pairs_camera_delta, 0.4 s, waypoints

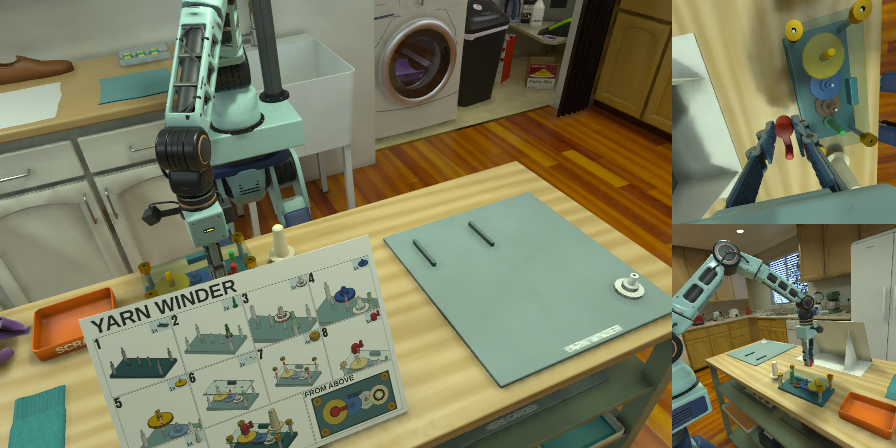R -222 104 934, 5 79 61, -43 -53 72, 29. Base. Camera 740, -6 -79 -61

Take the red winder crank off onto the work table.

position x=+44 y=+52 z=+21 rotation rx=-0.3 ry=+0.2 rz=-0.2 grip=-10 | base forward=+0 left=+0 turn_left=+0.0
